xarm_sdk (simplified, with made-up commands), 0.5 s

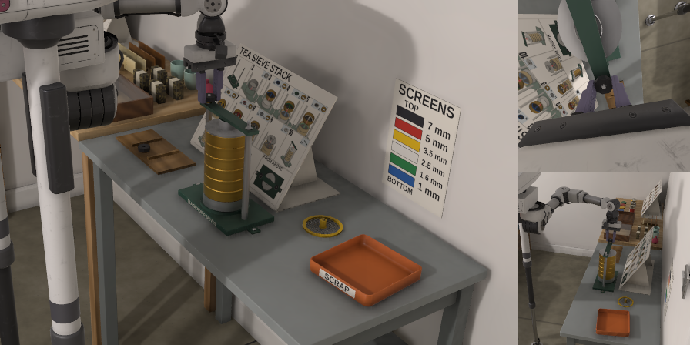R 648 203 254, 0 0 -100, -100 8 0, 29. Base. Camera -329 -1234 959, 55 70 -46, 80 -60 5
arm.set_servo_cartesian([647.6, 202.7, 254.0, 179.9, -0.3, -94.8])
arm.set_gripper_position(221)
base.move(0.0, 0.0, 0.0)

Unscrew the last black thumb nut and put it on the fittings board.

arm.set_servo_cartesian([647.7, 202.8, 254.1, 179.6, 0.1, -29.3])
arm.set_gripper_position(144)
